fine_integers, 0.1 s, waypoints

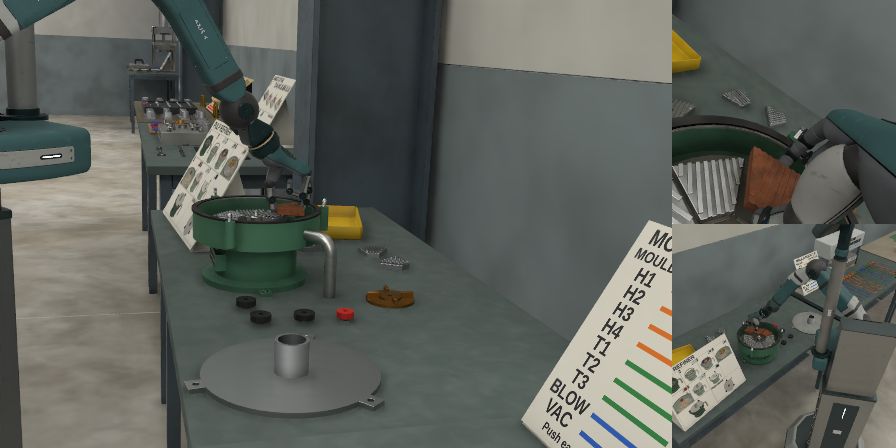R 248 579 154, -15 11 -98, 56 83 0, 29, tips 15 16 124, 17 76 125, 6 44 64. Base. Camera 1331 -557 482, -63 75 -23, 76 65 4
24801,57950,15429,-8691,-28316,-859,2891,1461,1625,12432,1668,7648,12543,641,4386,6373,0,0,0

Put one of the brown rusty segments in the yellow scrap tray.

24888,57917,16306,-8779,-28318,-774,1423,1725,4951,11526,1900,4355,11526,641,4486,6273,10,0,-8
